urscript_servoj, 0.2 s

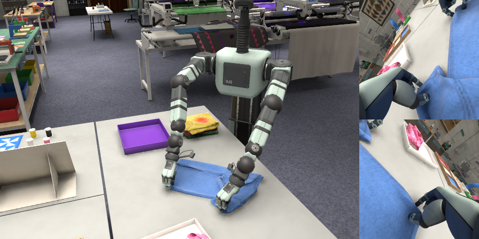R joints 88 1 27 53 16 3 -23, 658 -101 14, 0 0 -100, 99 13 0, 10, tips 13 24 104, 13 56 105, 5 37 62, -8 34 55. L joints 82 8 22 36 -4 -17 -42, 682 162 14, 0 0 -100, -89 45 0, 7, tips 13 -25 103, 14 -52 104, 5 -37 61, -8 -34 54. Torso joints 799. Base. Camera 1613 496 893, -78 -44 -44, -48 88 -3
servoj([1.5443, 0.0118, 0.4708, 0.9200, 0.2803, 0.0480, -0.3952]) # right
rq_move(224) # right
set_thumb([0.013, 0.024, 0.104]) # right
set_index([0.013, 0.056, 0.105]) # right
set_middle([0.005, 0.037, 0.062]) # right
set_ring([-0.008, 0.034, 0.055]) # right
servoj([1.4279, 0.1370, 0.3927, 0.6203, -0.0625, -0.2997, -0.7268]) # left
rq_move(234) # left
set_thumb([0.013, -0.025, 0.103]) # left
set_index([0.014, -0.052, 0.104]) # left
set_middle([0.005, -0.037, 0.061]) # left
set_ring([-0.008, -0.034, 0.054]) # left
set_torso([0.799])
set_base([0.000, 0.000, 0.0000])

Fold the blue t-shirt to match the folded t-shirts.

servoj([1.5511, 0.0165, 0.4712, 0.9395, 0.2799, 0.0598, -0.3929]) # right
rq_move(236) # right
set_thumb([0.013, 0.027, 0.103]) # right
set_index([0.013, 0.053, 0.104]) # right
set_middle([0.005, 0.036, 0.062]) # right
set_ring([-0.008, 0.034, 0.056]) # right
servoj([1.4337, 0.1419, 0.3913, 0.6363, -0.0643, -0.2913, -0.7279]) # left
rq_move(255) # left
set_thumb([0.014, -0.035, 0.101]) # left
set_index([0.014, -0.044, 0.102]) # left
set_middle([0.005, -0.037, 0.058]) # left
set_ring([-0.008, -0.034, 0.052]) # left
